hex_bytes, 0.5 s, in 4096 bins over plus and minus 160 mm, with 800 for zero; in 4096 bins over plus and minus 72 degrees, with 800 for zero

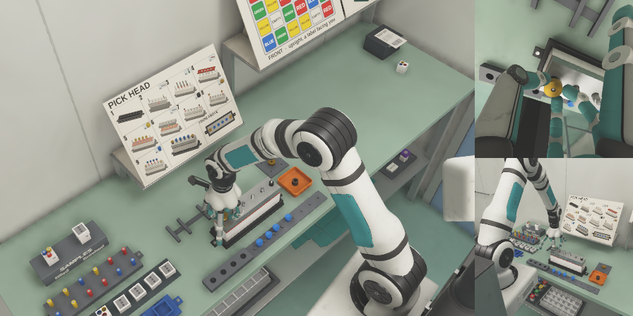R -43 1283 821, 0 100 0, 98 0 19, 24, tips 0 -20 145, 100 -32 140, 14 12 145, -8 19 145, -89 -29 145. Camera 1409, 0 78 63, 100 0 0

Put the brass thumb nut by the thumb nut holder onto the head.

802800800800800800C9D8007C381584F7E57C88188598207C28128117567CB798
